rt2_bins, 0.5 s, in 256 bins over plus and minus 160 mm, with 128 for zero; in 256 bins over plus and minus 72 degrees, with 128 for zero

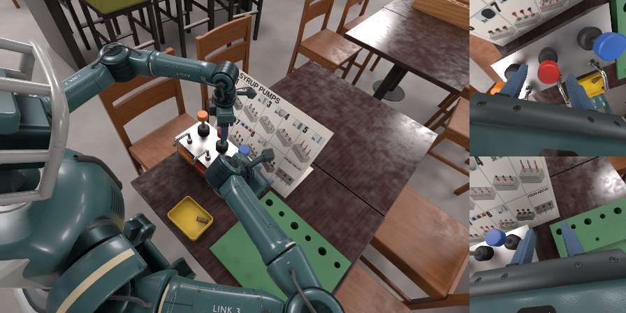R 469 -217 244, 69 -13 -71, -18 -98 0, 44. L 519 -1 221, 0 0 -100, -64 -77 0, 66. Base. Camera 122 -376 850, 45 35 -82, 69 -72 7

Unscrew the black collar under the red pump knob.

0 128 128 128 128 128 128 153 128 127 78 128 128 128 103 128 128 128
